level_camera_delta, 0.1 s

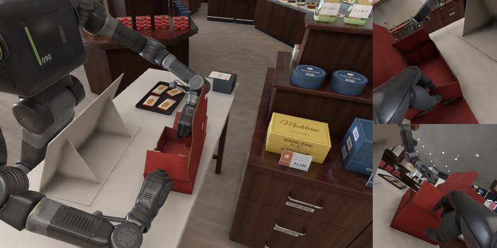R -76 585 443, 25 68 69, 24 -74 63, 25, tips 15 19 125, 16 74 125, 7 44 74, -10 40 66, -22 39 60. L -27 622 706, -25 97 -5, 19 10 98, 0, tips 14 -40 124, 16 -52 126, 6 -45 63, -11 -41 63, -20 -39 54. Base. Camera 1470, 0 62 78, 100 -1 0

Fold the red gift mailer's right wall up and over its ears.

R514501519496492491501t500500500i499503501m500500499l500500500 L498507501501500502500t501488496i502513495m500500500r501500499l501499500 B500500500
